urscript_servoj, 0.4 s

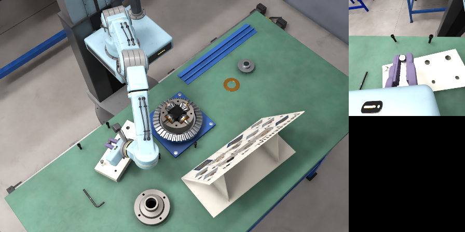R joints 23 61 -12 58 -86 137 -97, 492 -362 105, -86 -25 -44, -27 96 0, 13. Torso joints 486. Base. Camera 1176 -578 1453, -39 30 -87, 66 75 -4
servoj([0.3940, 1.0676, -0.2106, 1.0127, -1.4957, 2.3868, -1.6869])
rq_move(209)
set_torso([0.486])
set_base([0.000, 0.000, 0.0000])

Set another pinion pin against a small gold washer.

servoj([0.4240, 0.9491, -0.0777, 1.1289, -1.4051, 2.2007, -1.5601])
rq_move(225)
